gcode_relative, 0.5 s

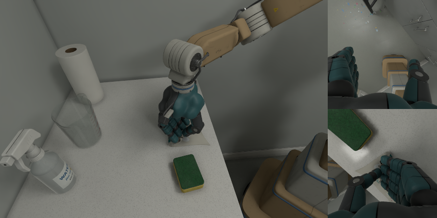R 455 -531 41, -1 0 -100, 16 -99 0, 0, tips 0 -14 180, 43 6 183, 14 6 183, -14 6 183, -43 6 183. L 654 241 88, 0 0 -100, 0 -100 0, 156, tips 0 97 180, 43 -93 183, 14 -93 183, -14 -93 183, -43 -93 183. Camera 766 -301 516, -51 -51 -70, -66 75 -6

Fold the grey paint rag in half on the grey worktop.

T1 G91 G1 X-35.9 Y-5.8 Z21.8 A-0.2 B-0.1 C5.0 S0.2
T2 G91 G1 X-0.6 Y0.3 Z0.3
